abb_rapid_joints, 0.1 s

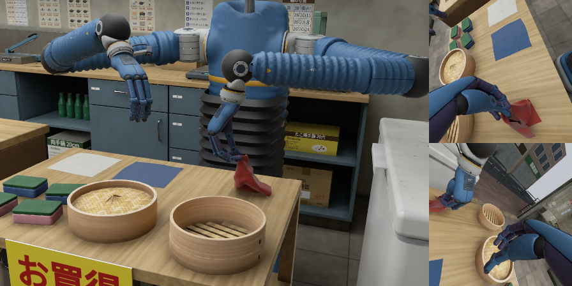R joints 90 44 -71 105 80 -64 11, 768 -101 968, 6 6 -100, 65 76 9, 40, tips 14 14 144, 23 69 142, 6 69 142, -10 69 137. L joints 95 41 -87 108 88 -84 7, 658 138 862, -24 41 -88, -44 76 47, 0, tips 15 -37 143, 23 -49 142, 6 -49 142, -11 -44 138. Torso joints 256. Camera 1719 409 1229, -91 -29 -30, -31 95 3
T_ROB_R: MoveAbsJ [90.0,43.8,-70.8,105.0,80.3,-63.6,11.5], vmax, fine, tool0;
T_ROB_R: g_MoveTo 40.2;
T_ROB_R: Set_thumb [14.5,13.6,144.4];
T_ROB_R: Set_index [22.8,68.7,142.4];
T_ROB_R: Set_middle [6.0,68.8,142.3];
T_ROB_R: Set_ring [-10.4,69.2,137.4];
T_ROB_L: MoveAbsJ [95.4,41.1,-86.6,108.4,88.0,-83.7,7.4], vmax, fine, tool0;
T_ROB_L: g_MoveTo 0.0;
T_ROB_L: Set_thumb [14.9,-37.2,143.5];
T_ROB_L: Set_index [23.4,-49.3,141.6];
T_ROB_L: Set_middle [5.7,-49.4,142.0];
T_ROB_L: Set_ring [-10.5,-43.8,137.8];
Set_torso [256.3];

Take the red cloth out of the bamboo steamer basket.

T_ROB_R: Set_thumb [14.6,13.5,144.4];
T_ROB_R: Set_index [22.8,68.8,142.4];
T_ROB_R: Set_middle [6.0,68.9,142.2];
T_ROB_R: Set_ring [-10.4,69.0,137.3];
T_ROB_L: MoveAbsJ [94.0,38.2,-87.1,104.1,86.3,-82.4,5.9], vmax, fine, tool0;
T_ROB_L: Set_thumb [15.9,-46.5,142.6];
T_ROB_L: Set_index [22.1,-43.9,139.4];
T_ROB_L: Set_middle [5.8,-46.5,140.4];
T_ROB_L: Set_ring [-10.6,-44.2,137.8];
